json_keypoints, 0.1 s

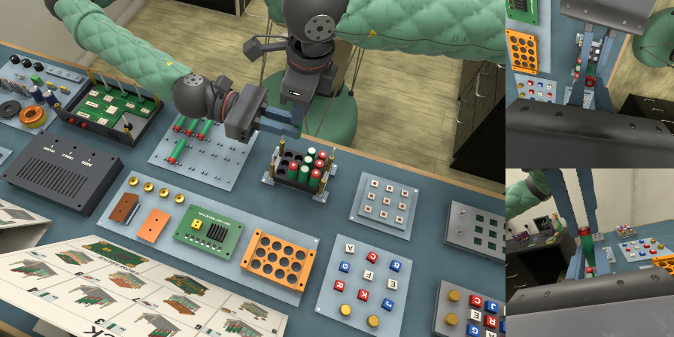R 721 130 156, -1 100 -1, 100 1 1, 17. L 720 136 197, 1 0 -100, -100 -1 -1, 17. Base. Camera 1134 222 698, -47 -21 -86, -38 93 -1
{"right": {"points": [722.2, 10.3, 156.4, 702.3, 130.1, 155.6, 739.1, 130.6, 156.0]}, "left": {"points": [719.4, 136.7, 317.4, 701.8, 136.3, 197.2, 738.6, 136.5, 197.5]}, "base": [0.0, 0.0, 0.000]}

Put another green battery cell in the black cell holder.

{"right": {"points": [722.4, 10.7, 155.7, 695.0, 130.3, 154.8, 746.7, 131.0, 155.5]}, "left": {"points": [719.5, 136.7, 317.4, 710.3, 136.4, 197.3, 730.3, 136.5, 197.5]}, "base": [-0.1, 0.1, 0.000]}
